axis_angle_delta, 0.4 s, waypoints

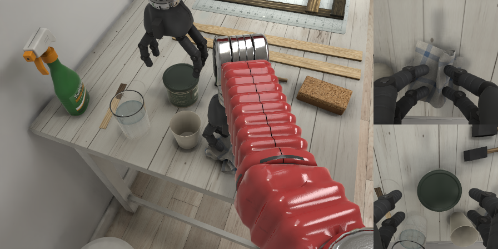R 728 -217 123, 0 0 -100, -100 0 0, 97, tips 18 -57 147, 18 56 147, -18 57 147, -18 -57 147. L 560 -108 35, 0 0 -100, -100 0 0, 20, tips 18 19 147, 18 -18 146, -18 -17 146, -18 18 146. Camera 495 198 561, 27 -50 -82, -93 -37 -8

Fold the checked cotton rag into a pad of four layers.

right position: 0.0 0.0 0.0; gripper: 9.7; thumb: 0.0 0.0 0.0; index: 0.0 0.0 0.0; middle: 0.0 0.0 0.0; ring: 0.0 0.0 0.0
left position: -1.4 0.1 2.2; rotation: 0.07 -1.00 0.01 3.9; gripper: 1.6; thumb: 0.0 -0.4 0.0; index: 0.0 0.3 0.1; middle: 0.0 0.3 0.1; ring: 0.0 -0.3 0.1
